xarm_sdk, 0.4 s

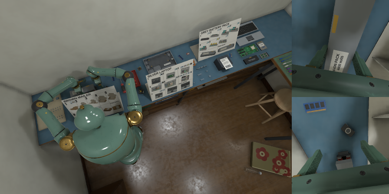R 554 -43 108, 0 0 -100, -100 0 0, 95. L 562 150 53, 0 0 -100, -100 1 0, 59. Base. Camera -105 -274 1354, 29 -8 -95, -34 -94 -2
right.set_servo_cartesian([554.2, -43.4, 107.6, 179.9, -0.1, -90.0])
right.set_gripper_position(734)
left.set_servo_cartesian([562.3, 150.5, 53.2, -179.9, -0.3, -90.6])
left.set_gripper_position(458)
base.move(0.0, 0.0, 0.0)

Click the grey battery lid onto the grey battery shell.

right.set_servo_cartesian([554.2, -43.3, 106.4, 179.8, -0.1, -90.0])
left.set_servo_cartesian([562.2, 150.6, 46.6, -179.8, -0.3, -90.6])
left.set_gripper_position(381)
base.move(-0.1, -0.1, 0.0)
